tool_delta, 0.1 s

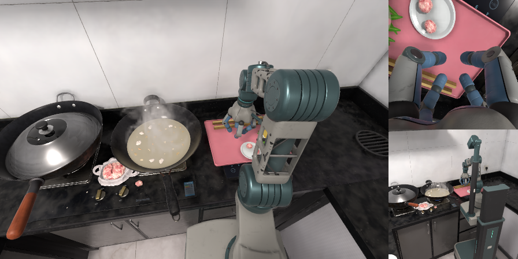R 195 592 517, 0 100 0, -98 0 17, 40, tips 0 -29 158, 30 0 158, 0 30 157, -30 0 158. Base. Head 2 49. Camera 756, 0 75 66, 100 0 0

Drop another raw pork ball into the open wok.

R493457524501500500501t500500499i501500500m500501500r500500500 B500500500 E501500
